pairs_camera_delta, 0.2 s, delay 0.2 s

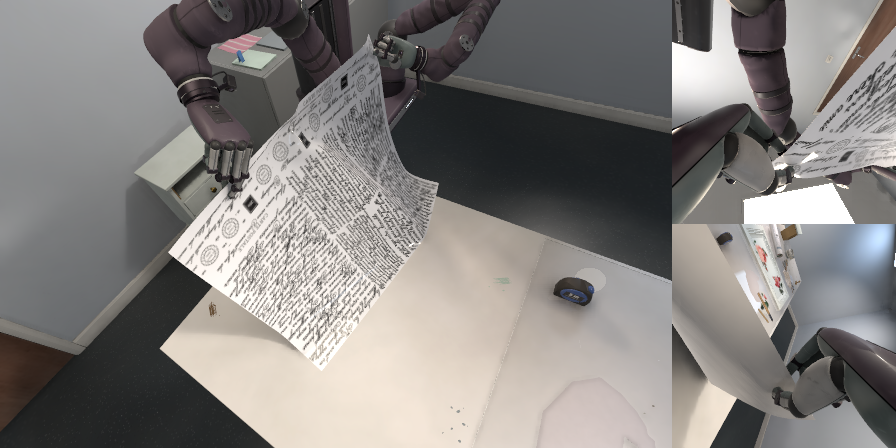R -192 -62 589, -16 87 46, 82 38 -43, 0, tips 13 36 140, 16 46 143, 7 37 65, -9 36 57, -23 35 52. L 96 -431 829, -54 28 -79, 82 38 -42, 0, tips 9 -34 140, 16 -45 143, 7 -38 65, -9 -36 58, -23 -35 52. Camera 1754, -13 -57 -81

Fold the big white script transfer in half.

R: position x=+11 y=+21 z=+23 rotation rx=+2.7 ry=-4.1 rz=+2.4 thumb thumb_x=+3 thumb_y=+9 thumb_z=-3 index index_x=+2 index_y=-14 index_z=-6 middle middle_x=+0 middle_y=+0 middle_z=+1 ring ring_x=+0 ring_y=-1 ring_z=+0 little little_x=+0 little_y=-1 little_z=+0 | L: position x=+10 y=+21 z=+24 rotation rx=+2.7 ry=-3.7 rz=+2.0 thumb thumb_x=+6 thumb_y=-10 thumb_z=-2 index index_x=+2 index_y=+12 index_z=-6 middle middle_x=+0 middle_y=+0 middle_z=+0 ring ring_x=+0 ring_y=+0 ring_z=+0 little little_x=+0 little_y=+0 little_z=+1
